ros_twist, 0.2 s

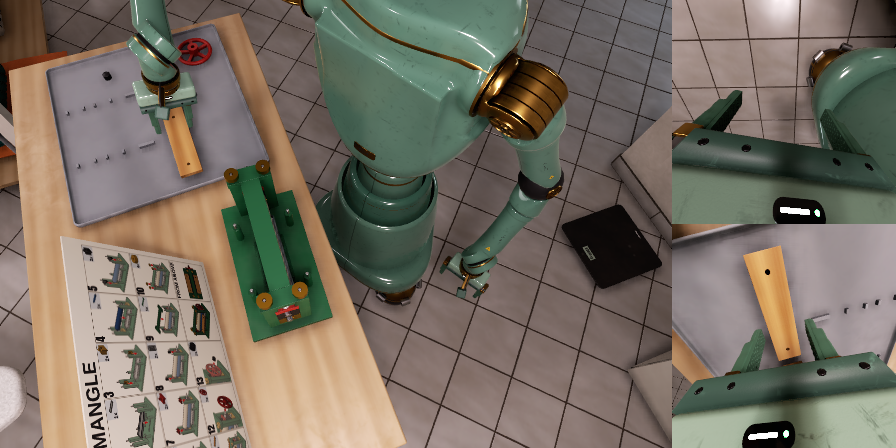R 392 -349 941, 13 -8 -99, 88 -46 15, 57. L 75 344 423, 1 1 -100, 0 -100 -1, 110. Base. Camera 645 316 1765, -32 -26 -91, -64 77 1

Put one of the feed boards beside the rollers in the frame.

right_twist: {linear: {x: 0.001, y: 0.000, z: -0.003}, angular: {x: -0.01, y: -0.01, z: -0.01}}
right_gripper: {position: 0.057}
left_twist: {linear: {x: 0.000, y: 0.000, z: 0.000}, angular: {x: 0.00, y: 0.00, z: 0.00}}
left_gripper: {position: 0.110}
cmd_vel: {linear: {x: 0.000, y: 0.000}, angular: {z: 0.00}}
